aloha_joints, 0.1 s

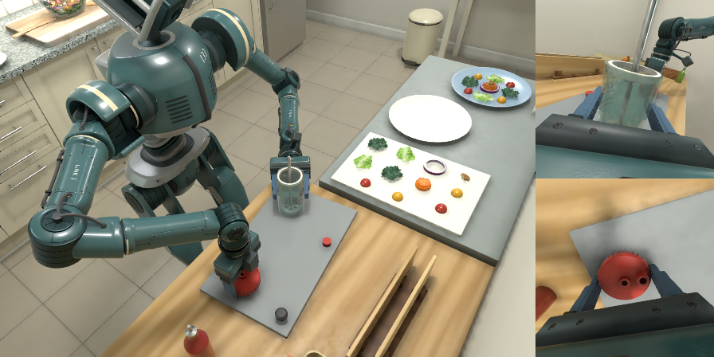R joints 93 55 -112 111 -96 71 -125, 420 -245 894, 1 0 -100, -3 100 0, 81. L joints 15 42 -55 117 -48 0 -97, 403 -1 947, 53 -85 0, -85 -53 -1, 71. Torso joints 420. Base. Camera 791 -590 1715, -43 56 -71, 83 55 -7
[0.263, 0.730, -0.954, 2.049, -0.836, 0.004, -1.689, 0.64, 1.628, 0.954, -1.949, 1.932, -1.667, 1.244, -2.183, 0.74, 0.420, 0.000, 0.000, 0.000]

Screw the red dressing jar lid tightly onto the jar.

[0.262, 0.729, -0.953, 2.049, -0.836, 0.005, -1.689, 0.50, 1.664, 0.955, -1.926, 1.944, -1.627, 1.294, -2.201, 0.69, 0.420, 0.000, 0.000, 0.000]
